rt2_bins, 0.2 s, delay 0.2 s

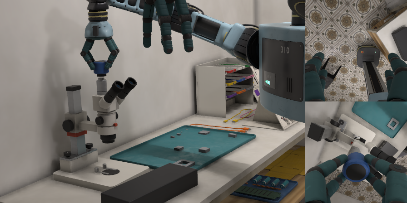R 504 -407 371, 1 -1 -100, -93 38 -1, 29, tips 19 -22 130, 19 22 130, -19 22 130, -19 -23 131. L 495 237 484, 0 0 -100, 0 -100 0, 112, tips 19 66 131, 19 -66 131, -19 -66 131, -19 66 131. Base. Camera 773 1108 567, -27 -94 -20, -96 28 -5

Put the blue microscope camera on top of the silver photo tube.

0 128 128 125 128 128 128 225 128 128 128 128 128 128 128 128 128 128 128 128 128 128 128 128 128 128 0 128 128 128 128 128 128 128 128 128 128 128 128 128 128 128
